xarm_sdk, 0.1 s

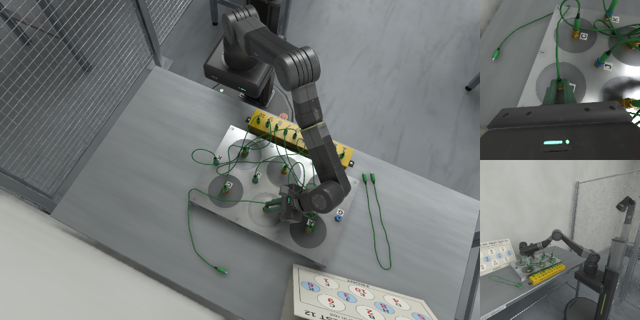R 609 374 80, 22 -61 -76, -94 -34 0, 12. Base. Camera 909 418 1195, -34 -17 -93, -44 90 0
arm.set_servo_cartesian([609.0, 373.6, 79.6, 179.8, -40.2, -69.9])
arm.set_gripper_position(96)
base.move(0.0, 0.0, 0.0)

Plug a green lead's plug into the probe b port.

arm.set_servo_cartesian([609.0, 373.8, 81.4, 179.7, -40.3, -69.8])
arm.set_gripper_position(196)
base.move(-0.1, 0.0, 0.0)
